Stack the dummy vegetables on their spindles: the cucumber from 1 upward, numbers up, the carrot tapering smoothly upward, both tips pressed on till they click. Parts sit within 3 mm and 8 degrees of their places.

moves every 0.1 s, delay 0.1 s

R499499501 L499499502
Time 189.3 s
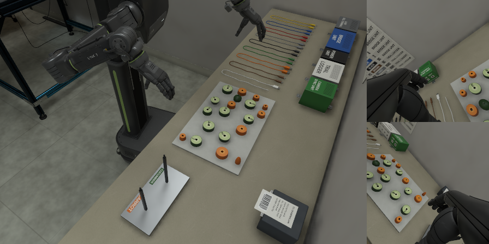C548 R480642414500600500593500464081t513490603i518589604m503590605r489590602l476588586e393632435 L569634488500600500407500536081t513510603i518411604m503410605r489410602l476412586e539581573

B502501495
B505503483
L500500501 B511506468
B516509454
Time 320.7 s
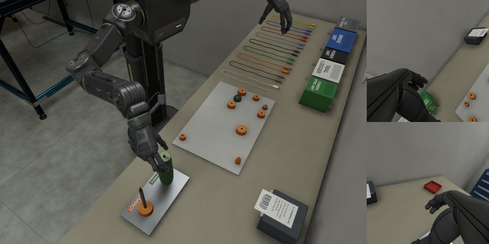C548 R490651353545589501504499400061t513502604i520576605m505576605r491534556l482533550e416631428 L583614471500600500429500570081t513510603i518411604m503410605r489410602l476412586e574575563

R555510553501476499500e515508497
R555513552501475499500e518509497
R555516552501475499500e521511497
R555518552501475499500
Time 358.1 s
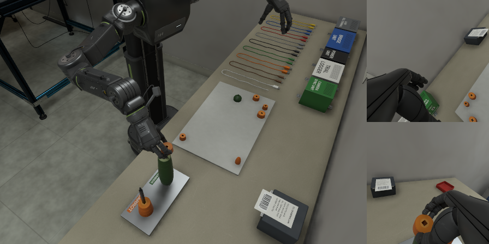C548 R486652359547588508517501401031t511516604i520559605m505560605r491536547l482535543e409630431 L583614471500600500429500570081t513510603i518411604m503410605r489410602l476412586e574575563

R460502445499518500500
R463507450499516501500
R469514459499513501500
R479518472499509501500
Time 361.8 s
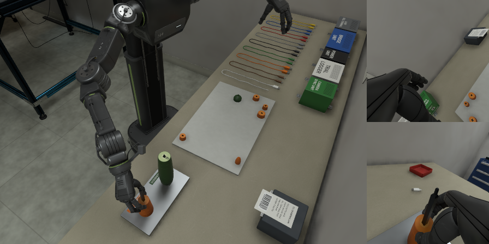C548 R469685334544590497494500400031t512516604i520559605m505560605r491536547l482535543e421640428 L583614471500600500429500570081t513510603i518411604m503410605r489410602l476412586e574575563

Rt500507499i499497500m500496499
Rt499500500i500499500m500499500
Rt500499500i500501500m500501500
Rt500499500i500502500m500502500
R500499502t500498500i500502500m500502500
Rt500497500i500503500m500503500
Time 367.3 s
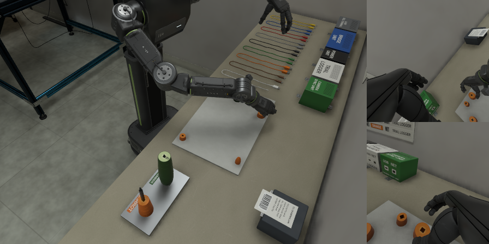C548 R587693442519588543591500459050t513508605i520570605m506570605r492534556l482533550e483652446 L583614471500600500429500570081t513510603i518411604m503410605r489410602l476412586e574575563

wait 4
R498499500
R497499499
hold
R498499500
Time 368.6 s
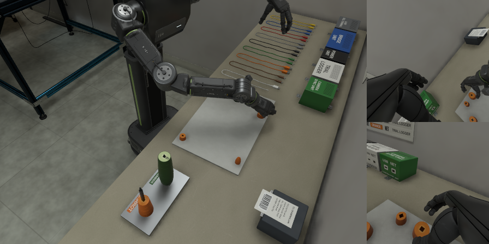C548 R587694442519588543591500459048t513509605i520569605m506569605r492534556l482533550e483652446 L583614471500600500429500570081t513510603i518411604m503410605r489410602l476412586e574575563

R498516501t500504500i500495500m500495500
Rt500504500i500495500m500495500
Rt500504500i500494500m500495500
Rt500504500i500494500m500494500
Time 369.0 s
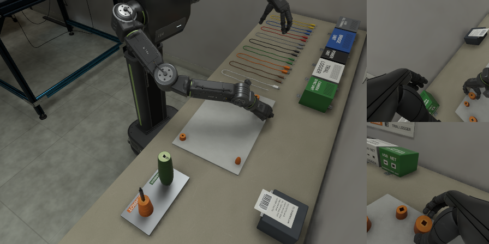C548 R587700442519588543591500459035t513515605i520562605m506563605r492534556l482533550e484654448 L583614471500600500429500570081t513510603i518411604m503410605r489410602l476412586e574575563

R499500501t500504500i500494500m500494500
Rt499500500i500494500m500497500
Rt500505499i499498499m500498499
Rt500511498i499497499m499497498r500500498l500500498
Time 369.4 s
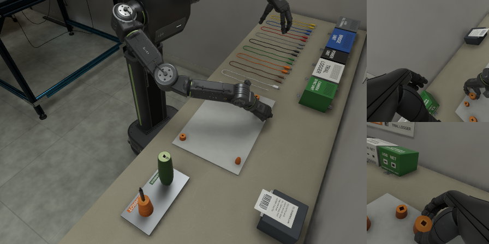C548 R587700442519588543591500459029t513516605i521557606m506558606r492534556l482533550e484654448 L583614471500600500429500570081t513510603i518411604m503410605r489410602l476412586e574575563

Rt501517496i499495498m499495497
Rt501515497r500500497
Rt501515497i499493498m500493498l501500498
Rt501514497r500500498
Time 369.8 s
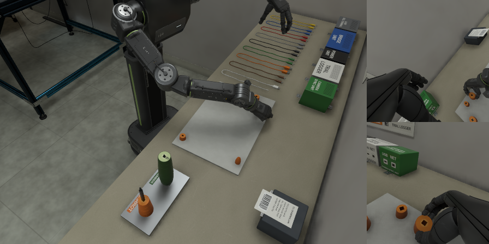C548 R587700442519588543591500459027t513518604i520557605m505558605r492534553l482533548e484654448 L583614471500600500429500570081t513510603i518411604m503410605r489410602l476412586e574575563

R498498501r500500498l501500498
R498493501
R498486501r500500498l500500498
R497472499500501499500
R494460497500502499500r500500498l500500498
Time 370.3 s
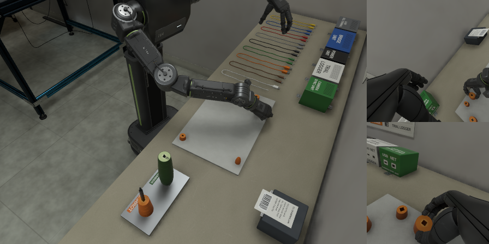C548 R587699442519589543591500459027t513518604i520557605m505558605r492533551l483533546e484654447 L583614471500600500429500570081t513510603i518411604m503410605r489410602l476412586e574575563

R485451489500506500500
R474449479500509500500e472481472
R462455468500512500500r500501499l500501499
R453464460501515500500
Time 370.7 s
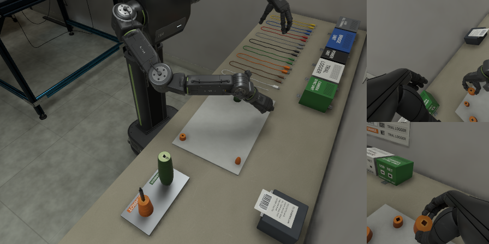C548 R584685439522589541589500454027t513518604i520557605m505558605r492533549l482533544e478650441 L583614471500600500429500570081t513510603i518411604m503410605r489410602l476412586e574575563

R448470455501516500500
R445473453501518500500
R445475453501518500500r500501499l500501499
R445475453500519500500e452487483
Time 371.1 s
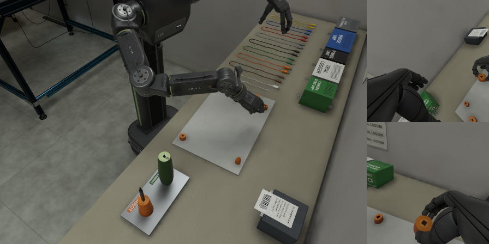C548 R569675425529588537580500439027t513518604i520557605m505558605r492534548l482534543e463647432 L583614471500600500429500570081t513510603i518411604m503410605r489410602l476412586e574575563

R445476453500520501500
R445476452500521501500
R445476453500522500500t500514497r499501499
R445476453500522500500
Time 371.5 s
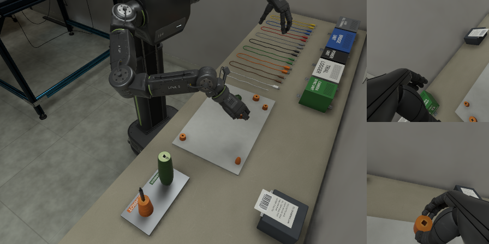C548 R552667410536588530564500424027t513518604i520557605m505558605r492535547l482535542e447643427 L583614471500600500429500570081t513510603i518411604m503410605r489410602l476412586e574575563

R445477453500523500500
R445478453501523500500
R445479452500523500500
R444481452500523501500e470484500
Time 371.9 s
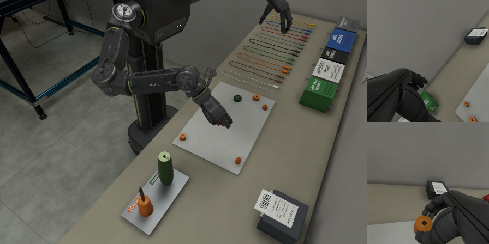C548 R535660394543588520544500410027t512518604i520557605m505558605r491536547l482535542e434639426 L583614471500600500429500570081t513510603i518411604m503410605r489410602l476412586e574575563

R444484452500523501500
R444486452500523501500
R444488452500522500500
R444490452500522500500
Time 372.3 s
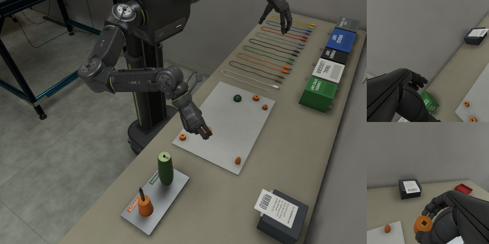C548 R517654378546588510520500402027t512518604i520557605m505558605r491536547l482535542e424634427 L583614471500600500429500570081t513510603i518411604m503410605r489410602l476412586e574575563

R444493452500521500500
R444495452499521500500
R444497452499520500500
R445498452499519501500
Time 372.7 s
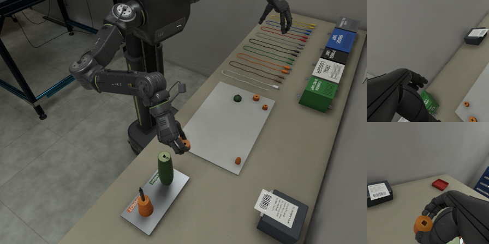C548 R499652362547588499496501400027t512518604i520557605m505558605r491536547l482535542e418632428 L583614471500600500429500570081t513510603i518411604m503410605r489410602l476412586e574575563

R444500452500518501500e498495500
R446501452500517501500e502493499
R450506456499514500500e504496498
R457512463499512500500
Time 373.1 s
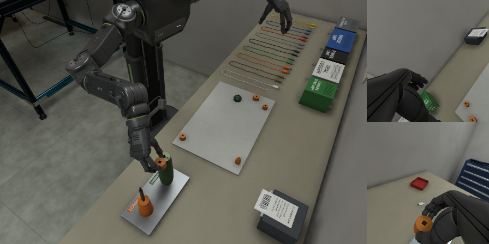C548 R481652346546588490476501403027t512518604i520557605m505558605r491536547l482535542e416631428 L583614470500600500429500570081t513510603i518411604m503410605r489410602l476412586e574575563

R469518475499508500500
R482520485499505501500
R492515494
hold
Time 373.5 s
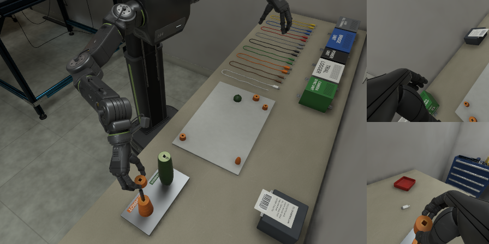C548 R470657336545588485467501406027t512518604i520557605m505558605r491536547l482535542e417631428 L583614470500600500429500570081t513510603i518411604m503410605r489410602l476412586e574575563

hold
hold
hold
Rt502514497i499492498
hold
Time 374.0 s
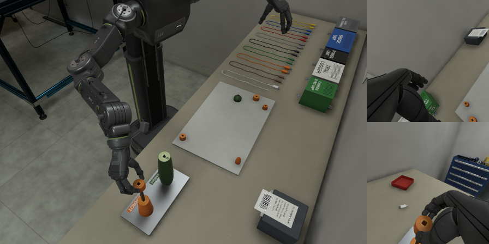C548 R469659335544588484466500406027t512518604i520557605m505558605r491536547l482535542e417632428 L583614471500600500429500570081t513510603i518411604m503410605r489410602l476412586e574575563

hold
R501499502
hold
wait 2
R500500501500498501500
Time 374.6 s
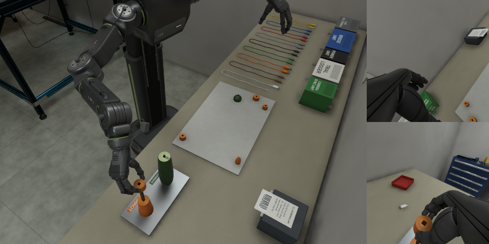C548 R469659335544588484466500406027t513518604i520557605m505558605r491536547l482535542e417632428 L583614471500600500429500570081t513510603i518411604m503410605r489410602l476412586e574575563

R500501500500497502500
R500504500
R500508501500498501500
R500510502
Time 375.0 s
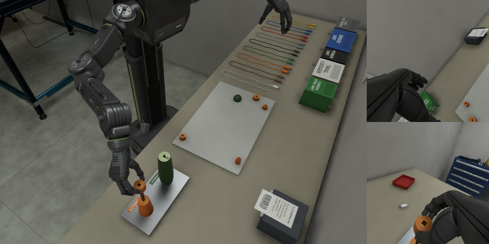C548 R469660334543589485468500405027t513518604i520557605m505558605r491536547l482535542e418632428 L583614471500600500429500570081t513510603i518411604m503410605r489410602l476412586e574575563

R500511502
R500513502
R500517502
R500524502
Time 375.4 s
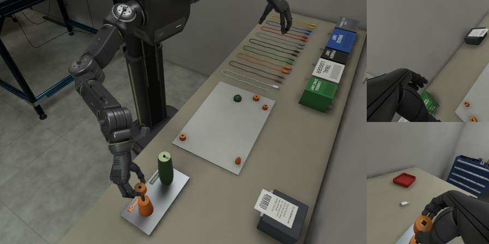C548 R469665334543589486469500405027t513518604i520557605m505558605r491536547l482535542e417633428 L583614471500600500429500570081t513510603i518411604m503410605r489410602l476412586e574575563

R500530502
R500533502
R500531502
R500525502
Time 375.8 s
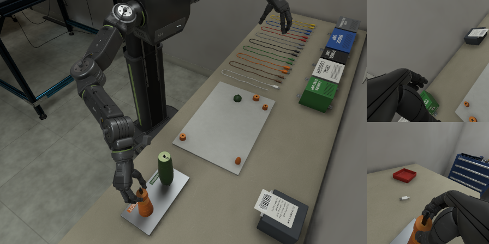C548 R469674334543589486469500405027t513518604i520557605m505558605r491536547l482535542e418636428 L583614470500600500429500570081t513510603i518411604m503410605r489410602l476412586e574575563

R500518502
R499510501
hold
R500501502
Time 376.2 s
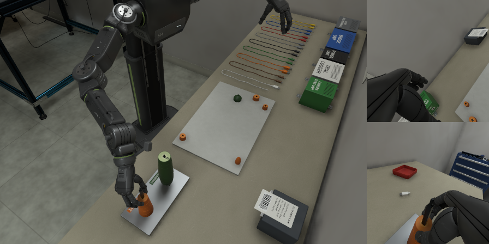C548 R469680334543589485469500405027t513518604i520557605m505558605r491536547l482535542e418639429 L583614470500600500429500570081t513510603i518411604m503410605r489410602l476412586e574575563

hold
Rt500514497m500494499
hold
Rt500511498i499494499m500496499
Rt500504499i500498499m500498499
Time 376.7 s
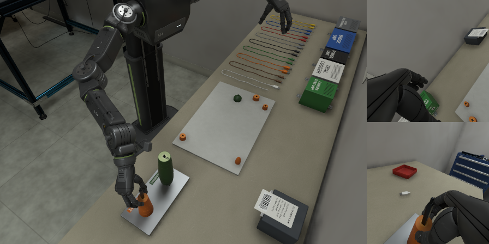C548 R469681334543589485469500405027t513518604i520557605m505558606r491536547l482535542e418639429 L583614471500600500429500570081t513510603i518411604m503410605r489410602l476412586e574575563

Rt500499500i500501500m500500499
Rt500499500i500501500m500501500
Rt500498500i500502500m500502500
Rt500498500i500502500m500503500
Rt500495500i500507500m500506500r500499501l500500501
Rt500493500i500509500m500509500r500498503l500499503
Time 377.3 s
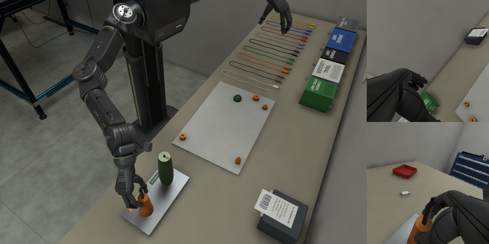C548 R469681334543589486469500405033t513515604i520560605m505561605r491536547l482535542e418639429 L583614470500600500429500570081t513510603i518411604m503410605r489410602l476412586e574575563

Rt500496500m500507500r500499505l500498505
Rl500499503
Rr500500502
Rr500500502l501500501
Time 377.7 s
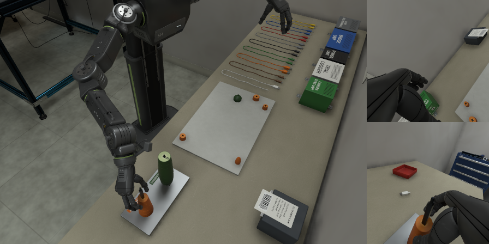C548 R469681334543589485469500405046t513510604i520568605m505569605r491534552l481534547e418639429 L583614471500600500429500570081t513510603i518411604m503410605r489410602l476412586e574575563

R500497501
R500490502r500500502l500500501
R500480502r500500502l500500501
R499464502l500500501
R499451502r500500502l500500501
